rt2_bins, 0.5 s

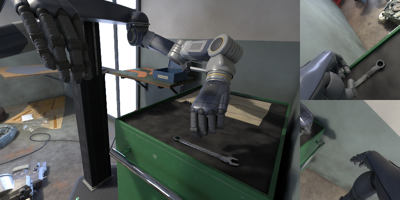R 475 -355 1183, 0 0 -100, 100 0 0, 96, tips 15 -12 123, 21 106 124, 4 106 125, -13 107 122, -28 104 102. L 640 -106 1005, 16 0 -99, -3 100 0, 4, tips 18 -33 106, 18 -61 108, 7 -44 74, -9 -40 66, -21 -39 59. Base. Camera 771 -475 1233, -61 71 -34, 75 66 3

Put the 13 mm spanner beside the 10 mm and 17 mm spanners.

0 128 128 128 128 128 128 0 128 128 128 128 128 128 128 128 128 128 128 128 128 128 128 122 128 119 128 147 143 213 128 130 127 128 127 128 128 128 128 128 128 128 128 128 128 128 128 128
